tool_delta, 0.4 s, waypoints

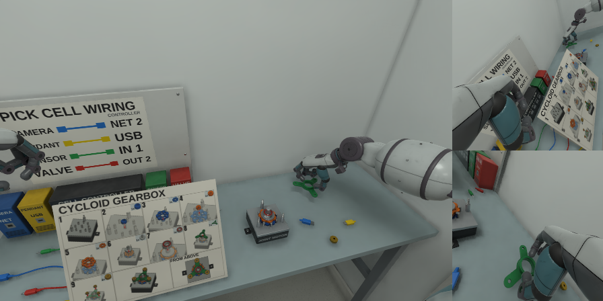R 340 624 686, 1 100 1, -67 0 74, 22, tips 24 28 134, 25 86 135, 9 55 80. L -449 324 357, 0 100 0, -41 0 -91, 8, tips 24 -38 133, 26 -79 136, 9 -54 93. Base. Camera 1552, 0 56 83, 100 0 0

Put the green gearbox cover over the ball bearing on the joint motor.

R580504434500501451485t500507498i501493498m500501500 L500500500499500500500t500500500i500500500m500499500 B500500500
